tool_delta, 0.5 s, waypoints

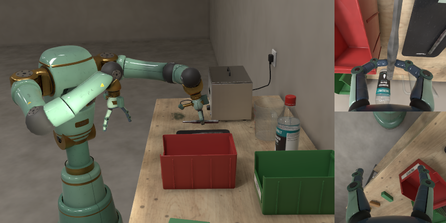R -184 468 1067, 0 100 0, 74 0 67, 83, tips 0 -50 96, 0 49 97. L 100 516 1147, 23 97 -2, 6 0 100, 8, tips 0 11 84, 0 -8 85. Camera 1562, -2 38 93, 100 5 0

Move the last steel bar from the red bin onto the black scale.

R500500500 L486593561500501500492t500494496i500509495
